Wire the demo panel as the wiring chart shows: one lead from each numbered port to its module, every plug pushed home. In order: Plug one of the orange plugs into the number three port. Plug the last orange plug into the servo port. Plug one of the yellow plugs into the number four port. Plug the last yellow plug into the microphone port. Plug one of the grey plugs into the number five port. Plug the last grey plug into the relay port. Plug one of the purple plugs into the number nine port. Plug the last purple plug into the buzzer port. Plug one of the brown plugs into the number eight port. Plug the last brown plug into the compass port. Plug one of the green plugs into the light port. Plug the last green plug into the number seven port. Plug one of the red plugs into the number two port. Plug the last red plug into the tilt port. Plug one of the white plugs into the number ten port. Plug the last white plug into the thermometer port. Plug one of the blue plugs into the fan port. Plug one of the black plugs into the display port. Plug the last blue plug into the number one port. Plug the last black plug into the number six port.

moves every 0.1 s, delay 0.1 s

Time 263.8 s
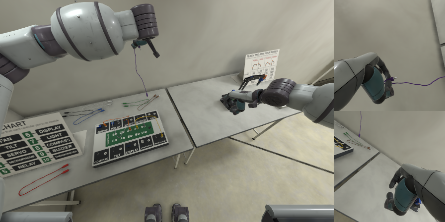C551 R590627358500600500466500594005t524540633i527577636m509554593e668540246 L459558414432558544454514412000t524456633i528431635m509445579e378536323 E500551

hold
hold
hold
hold
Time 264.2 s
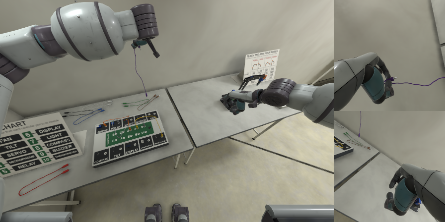C551 R590627358500600500466500594005t524540633i527577636m509554593e668540246 L459558414432558544454514412000t524456633i528431635m509445579e378536323 E500551

hold
hold
hold
hold
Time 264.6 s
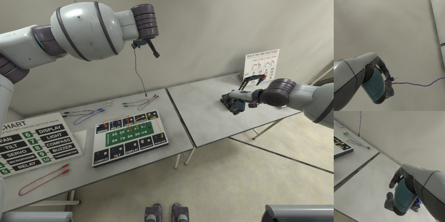C551 R590627358500600500466500594005t524540633i527577636m509554593e668540246 L459558414432558544454514412000t524456633i528431635m509445579e378536323 E500551

hold
hold
hold
hold
